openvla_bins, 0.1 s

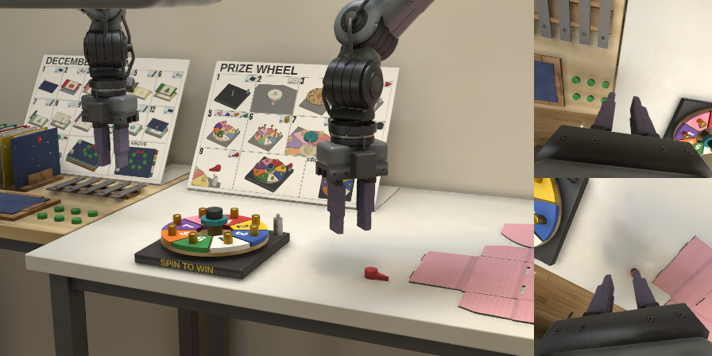R 125 66 1116, 1 97 24, 93 -9 35, 35. L -290 -34 1406, 1 97 24, 91 9 -40, 29. Base. Camera 421, -1 -97 -24

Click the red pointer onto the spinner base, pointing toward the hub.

136 137 127 128 95 119 95 128 128 128 128 128 128 78 128 128 128
